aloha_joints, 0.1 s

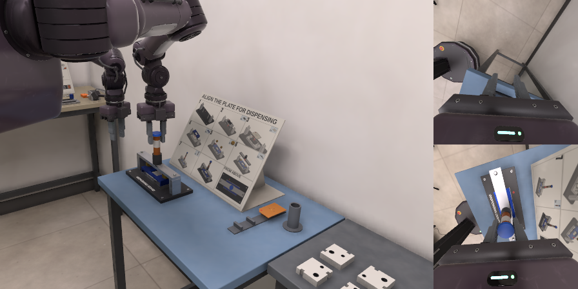R joints 93 3 -117 64 -66 15 98, 555 -13 159, 0 1 -100, 82 -57 -1, 31. L joints 88 15 -128 46 -58 24 -144, 626 218 106, 0 -1 -100, 100 -5 0, 35. Torso joints 889. Base. Camera -319 -656 565, 84 41 -36, 45 -89 4
[1.532, 0.259, -2.239, 0.809, -1.014, 0.420, -2.510, 0.32, 1.628, 0.048, -2.046, 1.112, -1.150, 0.257, 1.710, 0.28, 0.889, 0.000, 0.000, 0.000]

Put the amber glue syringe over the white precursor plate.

[1.532, 0.259, -2.238, 0.810, -1.014, 0.420, -2.509, 0.32, 1.628, 0.048, -2.046, 1.112, -1.150, 0.258, 1.710, 0.41, 0.889, 0.000, 0.000, -0.001]
